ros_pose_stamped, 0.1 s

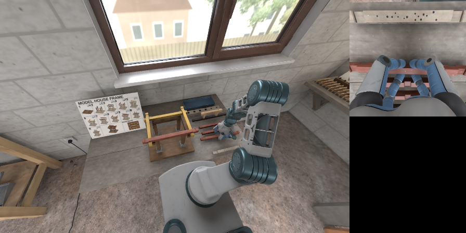R 357 -313 27, 0 0 -100, 72 69 0, 28, tips 0 -21 156, 20 0 156, 0 26 156, -24 0 157. Base. Head -14 52. Camera 13 144 829, 60 -15 -78, -25 -97 0
pose: {position: {x: 0.3569, y: -0.3127, z: 0.0273}, orientation: {x: -0.392, y: -0.920, z: 0.001, w: 0.001}}
gripper: {position: 0.0281}
thumb: {thumb_x: 0.0000, thumb_y: -0.0207, thumb_z: 0.1563}
index: {index_x: 0.0198, index_y: 0.0000, index_z: 0.1560}
middle: {middle_x: 0.0000, middle_y: 0.0264, middle_z: 0.1558}
ring: {ring_x: -0.0243, ring_y: 0.0000, ring_z: 0.1569}
base: {forward: 0.0000, left: 0.0000, turn_left: 0.000}
head: {pan: -0.251, tilt: 0.902}

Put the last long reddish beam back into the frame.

pose: {position: {x: 0.3571, y: -0.3118, z: 0.0362}, orientation: {x: -0.392, y: -0.920, z: 0.001, w: 0.001}}
gripper: {position: 0.0132}
thumb: {thumb_x: 0.0000, thumb_y: -0.0134, thumb_z: 0.1531}
index: {index_x: 0.0099, index_y: 0.0000, index_z: 0.1514}
middle: {middle_x: 0.0000, middle_y: 0.0173, middle_z: 0.1521}
ring: {ring_x: -0.0110, ring_y: 0.0000, ring_z: 0.1511}
base: {forward: 0.0001, left: 0.0000, turn_left: 0.000}
head: {pan: -0.253, tilt: 0.901}
